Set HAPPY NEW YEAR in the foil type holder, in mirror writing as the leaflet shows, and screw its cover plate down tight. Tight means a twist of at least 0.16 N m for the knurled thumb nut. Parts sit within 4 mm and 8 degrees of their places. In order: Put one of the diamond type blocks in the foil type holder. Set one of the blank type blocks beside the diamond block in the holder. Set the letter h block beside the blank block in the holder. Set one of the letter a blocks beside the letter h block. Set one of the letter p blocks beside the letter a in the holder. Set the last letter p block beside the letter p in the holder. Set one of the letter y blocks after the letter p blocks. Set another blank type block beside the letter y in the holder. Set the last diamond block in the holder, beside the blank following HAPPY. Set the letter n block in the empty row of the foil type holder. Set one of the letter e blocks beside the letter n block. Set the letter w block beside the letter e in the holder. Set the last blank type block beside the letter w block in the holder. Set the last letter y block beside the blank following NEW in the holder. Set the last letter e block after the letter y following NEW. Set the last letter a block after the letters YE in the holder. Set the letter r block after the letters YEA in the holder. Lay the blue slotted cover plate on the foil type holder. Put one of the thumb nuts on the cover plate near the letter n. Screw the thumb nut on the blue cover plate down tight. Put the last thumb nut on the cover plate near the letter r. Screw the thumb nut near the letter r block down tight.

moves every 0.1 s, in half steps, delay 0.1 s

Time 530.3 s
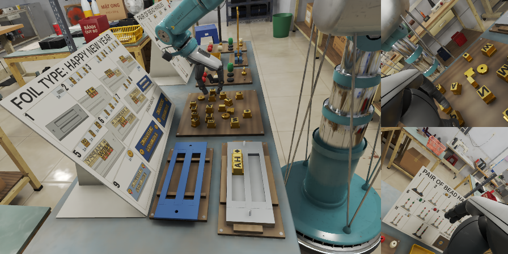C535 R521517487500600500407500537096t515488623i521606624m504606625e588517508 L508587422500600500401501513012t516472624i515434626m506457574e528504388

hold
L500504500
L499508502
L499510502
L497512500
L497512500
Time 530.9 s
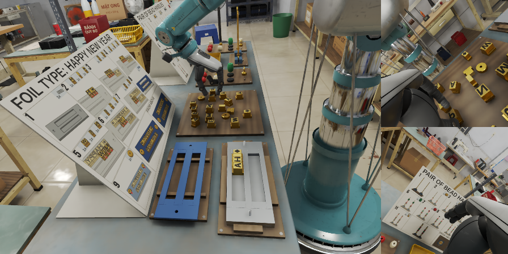C535 R521517487500600500407500537096t515488623i521606624m504606625e588517508 L508588422500600500401500512012t516472624i515434626m506457574e529504392

L499510502
L500510500
L502510501
hold
L502502501e505498514
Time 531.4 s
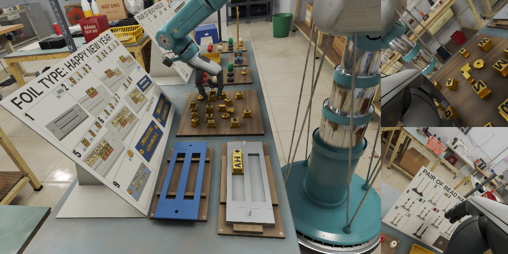C535 R521517487500600500407500537096t515488623i521606624m504606625e588517508 L508591422500600500401500512012t516472624i515434626m506457574e532504398

Le504498508
hold
hold
hold
L498500499
Lt499499501i500505500
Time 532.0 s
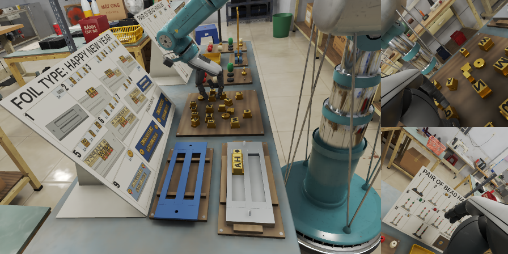C535 R521517487500600500407500537096t515488623i521606624m504606625e588517508 L508591422500600500401500513012t516472624i515434626m506457574e533504399

L498500499t500497501i501507500
Lt500496500i501507499
Lt500495500i501507500
Lt500498499i501503499
Lt500494498i501506498m500500499
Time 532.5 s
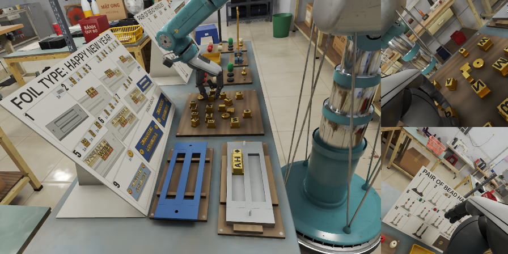C535 R521517487500600500407500537096t515488623i521606624m504606625e588517508 L508591422500600500401500512007t515470625i516440626m506457574e533504400

Lt500492498i501507497m500500497
hold
Li501507498m500500497
Lt501493498m500500497
Lm500500497
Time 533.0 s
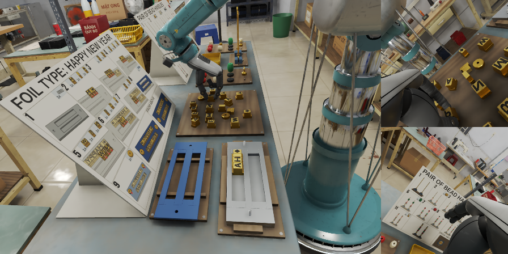C535 R521517487500600500407500537096t515488623i521606624m504606625e588517508 L508591422500600500401500513006t515470624i516441626m506456570e533504400

hold
Lm500500497
hold
hold
Lm500499498
L498498499
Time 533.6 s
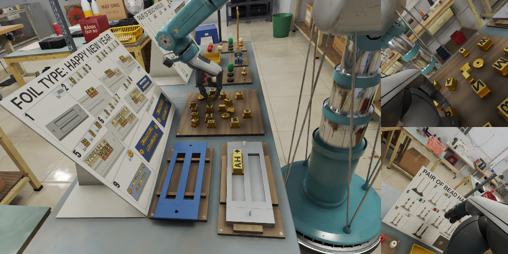C535 R521517487500600500407500537096t515488623i521606624m504606625e588517508 L508591422500600500401500513006t515469624i516441626m507456566e533504400

L498496499e492500487
L498494499e486500469
L500492500
L500490500
L500490500
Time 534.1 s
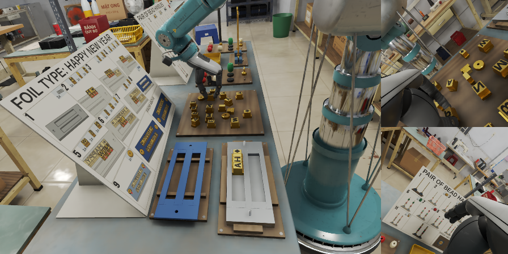C535 R521517487500600500407500537096t515488623i521606624m504606625e588517508 L507590422500600500401500513007t515469624i516441626m507455565e530504394

L500490500
L500490500
L500488500
L500490500
L500490500
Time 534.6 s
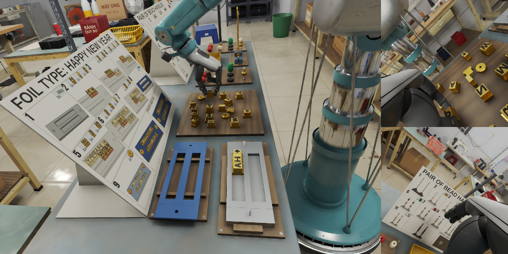C535 R521517487500600500407500537096t515488623i521606624m504606625e588517508 L507587422500600500401500513007t515469624i516441626m507455565e528503390

L501492498
L501492496
L504492495
L506492492
L509496484
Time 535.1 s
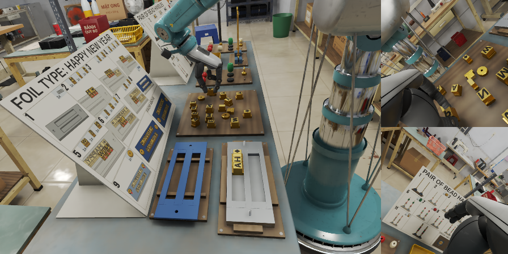C535 R521517487500600500407500537096t515488623i521606624m504606625e588517508 L508585421500600500401500513007t515469624i516441626m507455565e527503386

L512498477
L511498476501498498500
L508498476
L509498474
L512500474
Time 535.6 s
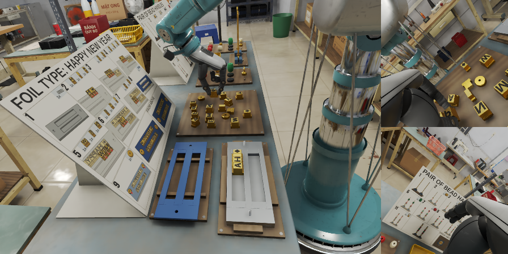C535 R521517487500600500407500537096t515488623i521606624m504606625e588517508 L511584414500600500401500512007t515469624i516441626m507455565e525503374

L512500474
L511498476
L509498474
L508500473
L505500474
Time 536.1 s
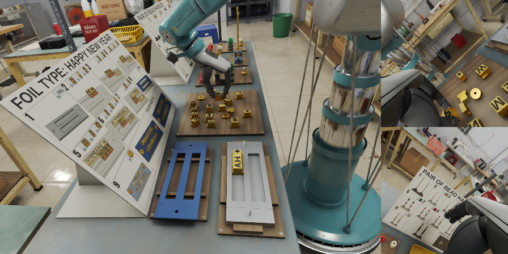C535 R521517487500600500407500537096t515488623i521606624m504606625e588517508 L513584408500600500401500512007t515469624i516441626m507455565e525503366

L505502474
L506502475t502493499
L505502474e499492474
L505500474500498500500e499490474
L508498473
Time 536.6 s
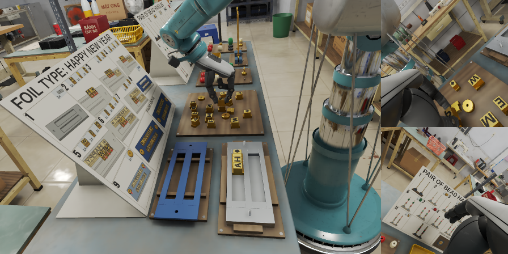C535 R521517487500600500407500537096t515488623i521606624m504606625e588517508 L515584401500600500401500511007t516470625i516441626m507455565e526502358

L509498472
L508500473
L505500474
L505500474
L503500472
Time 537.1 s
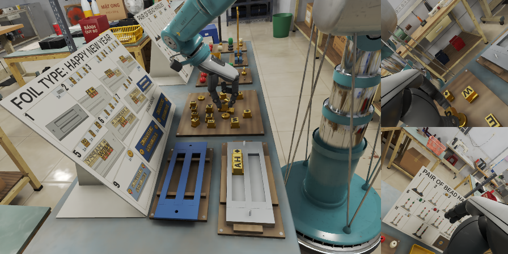C535 R521517487500600500407500537096t515488623i521606624m504606625e588517508 L516584394500600500401500511007t517470625i516441626m507455565e527501352

L503500472
L502500474
L502500474
L504502478
L503502482
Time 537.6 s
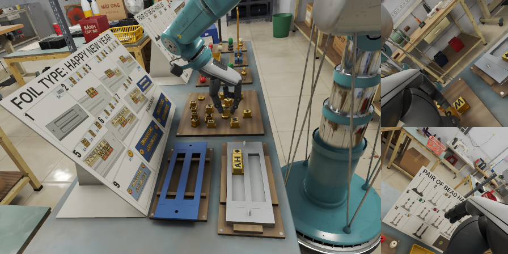C535 R521517487500600500407500537096t515488623i521606624m504606625e588517508 L517585386501600500401500511007t517470625i516441626m507455565e528499346

L501500488500498500500
L499498492
hold
hold
Lt500493498
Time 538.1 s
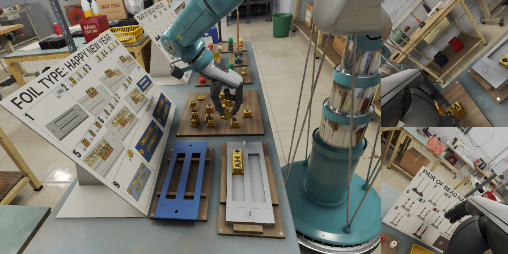C535 R521517487500600500407500537096t515488623i521606624m504606625e588517508 L517584385501600500400500510007t517470625i516441626m507455565e529499344

hold
hold
L500500497
L500500493
L502498487
L503498482
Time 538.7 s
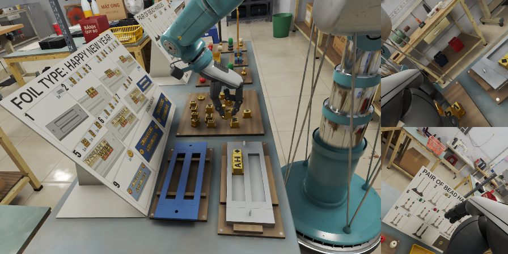C535 R521517487500600500407500537096t515488623i521606624m504606625e588517508 L517584384501600500400500510007t516469625i516441626m507455565e529499343

L503500480
L501500476
L502500474
L503500472
L503500472
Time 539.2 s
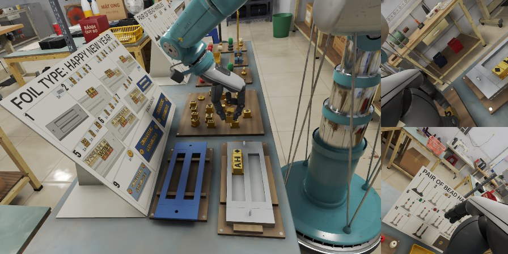C535 R521517487500600500407500537096t515488623i521606624m504606625e588517508 L518584377500600500400500510007t516469625i516441626m507455565e531497338

L500498473
L500500473
L499502474
L499500474
L499498472500498500500
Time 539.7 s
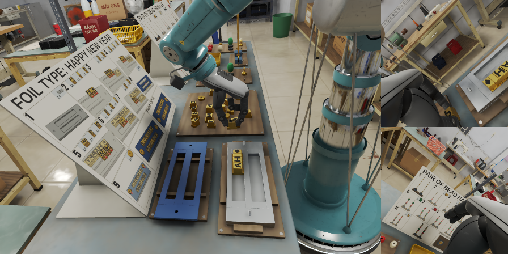C535 R521517487500600500407500537096t515488623i521606624m504606625e588517508 L518584370500600500400500510007t516469625i516441626m507455565e532496334

L500498473
L500500473
L499500474
L498502473
L498502473
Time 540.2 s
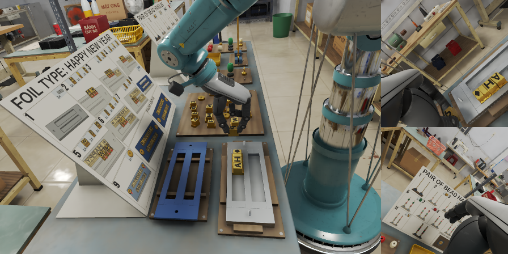C535 R521517487500600500407500537096t515488623i521606624m504606625e588517508 L518584364501600500400501509007t516469625i516441626m507455565e534495331

L499500472
L499500472e501488488
L499500472t499493498
L498500473499498502500
L500498473
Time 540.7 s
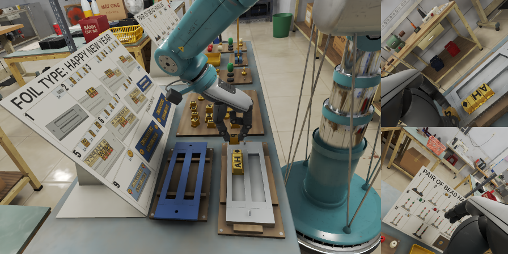C535 R521517487500600500407500537096t515488623i521606624m504606625e588517508 L517585356500600500400500509007t516469624i516441626m507455565e535492327

L499498472
L498500473
L498500473
L499498474
L499498474
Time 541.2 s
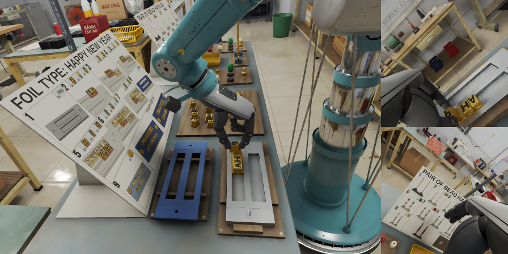C535 R521517487500600500407500537096t515488623i521606624m504606625e588517508 L517584349500600500400500508007t515469624i516441626m507455565e536491325

L499498472
L497498470
L497500470
L499500472
L499500474
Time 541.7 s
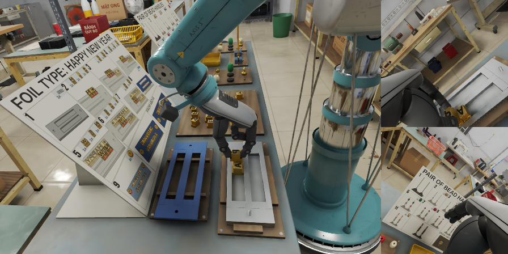C535 R521517487500600500407500537096t515488623i521606624m504606625e588517508 L516584341500600500400500508007t515469624i516441626m507455565e538490322

L498500476500498500500
L498502476
L497506480
L498510486
L499510494
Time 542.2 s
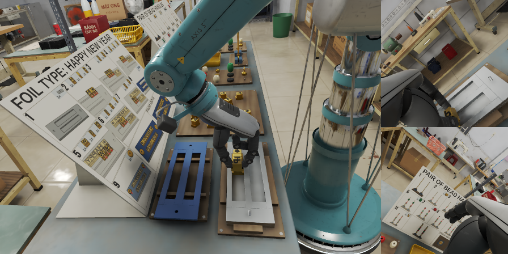C535 R521517487500600500407500537096t515488623i521606624m504606625e588517508 L516585335500600500400500507007t515469624i516441626m507455565e539490321

L500510497
L500510500
L500508500
Lt502493498
hold
